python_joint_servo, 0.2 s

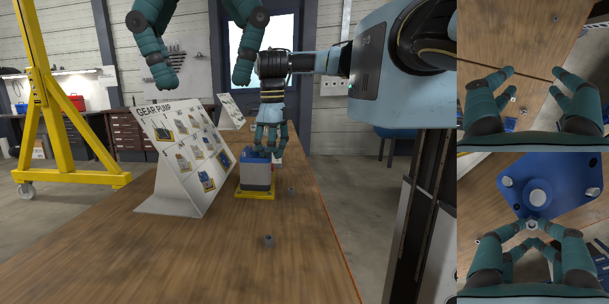R joints 95 17 -97 116 -88 83 37, 322 15 123, 0 0 -100, -47 -88 0, 11, tips 18 -15 130, 19 12 130, -19 5 130, -19 -5 130. L joints 120 80 -90 110 -75 115 -131, 380 377 310, 0 0 -100, -96 -27 0, 57, tips 18 37 131, 19 -36 131, -19 -37 131, -19 37 131. Torso joints 752. Base. Camera 305 603 294, 22 -94 -27, -98 -22 -5
right.servo_j([1.650, 0.298, -1.685, 2.033, -1.542, 1.454, 0.644])
right.gripper.move(0.011)
right.move_thumb(0.018, -0.015, 0.130)
right.move_index(0.019, 0.012, 0.130)
right.move_middle(-0.019, 0.005, 0.130)
right.move_ring(-0.019, -0.005, 0.130)
left.servo_j([2.087, 1.402, -1.579, 1.924, -1.301, 2.008, -2.284])
left.gripper.move(0.057)
left.move_thumb(0.018, 0.037, 0.131)
left.move_index(0.019, -0.036, 0.131)
left.move_middle(-0.019, -0.037, 0.131)
left.move_ring(-0.019, 0.037, 0.131)
torso.move(0.752)
base.move(0.000, 0.000, 0.000)

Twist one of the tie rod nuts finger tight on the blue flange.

right.servo_j([1.651, 0.291, -1.683, 2.026, -1.539, 1.456, 0.748])
right.gripper.move(0.000)
right.move_thumb(0.019, 0.008, 0.119)
right.move_index(0.019, -0.021, 0.109)
right.move_middle(-0.019, -0.025, 0.107)
right.move_ring(-0.019, 0.025, 0.107)
left.servo_j([2.088, 1.403, -1.578, 1.926, -1.301, 2.008, -2.284])
left.gripper.move(0.058)
left.move_index(0.019, -0.037, 0.131)
